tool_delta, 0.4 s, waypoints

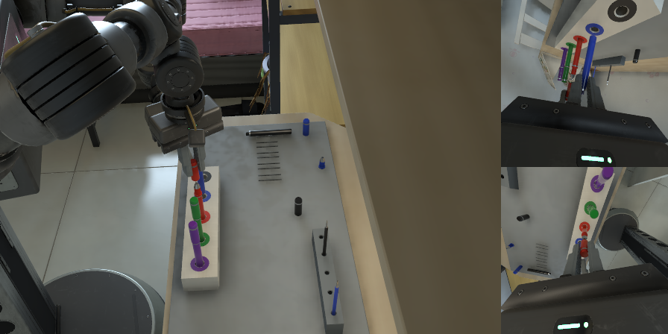R -128 655 682, 0 100 0, -85 0 -52, 14. L -135 693 747, 39 48 -78, 89 1 45, 11. Base. Camera 1742, -3 70 72, 100 4 0

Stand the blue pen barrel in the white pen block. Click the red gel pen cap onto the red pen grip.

R502500512500500500486 L506499503500500501489 B500500500
